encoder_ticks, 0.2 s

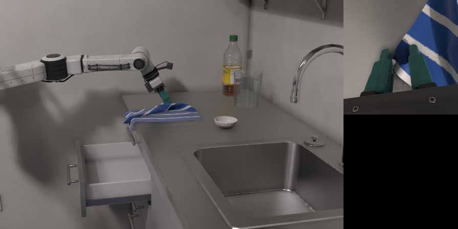R joints 59 95 92 43 91 63 -11, 507 -792 929, -2 -50 -86, -100 5 0, 26. Torso joints 263. Camera -1386 -374 1452, 93 -22 -29, -22 -97 0
2724,3134,3096,2543,3079,2761,1919,26,263

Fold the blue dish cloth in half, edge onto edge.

2725,3132,3097,2546,3077,2762,1917,16,263
